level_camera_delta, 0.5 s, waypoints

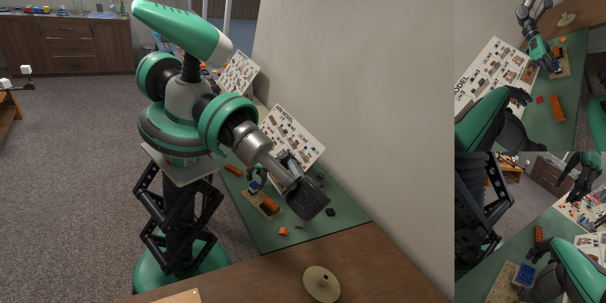R 217 815 854, -15 98 -11, -58 0 82, 50, tips 15 14 124, 24 79 125, 7 79 125, -10 41 65, -21 39 59. L 78 707 1052, 0 100 0, -92 0 39, 80, tips 15 1 124, 24 -94 125, 7 -94 125, -10 -41 66, -21 -39 59. Base. Camera 884, 7 60 79, 99 -11 0

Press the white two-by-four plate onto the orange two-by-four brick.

R624356450504551490499t500500500i500500500m500500500r500500499l501500500 L500500500500500500501t500500500i500500500m500500500r500500499l500500500 B500500500
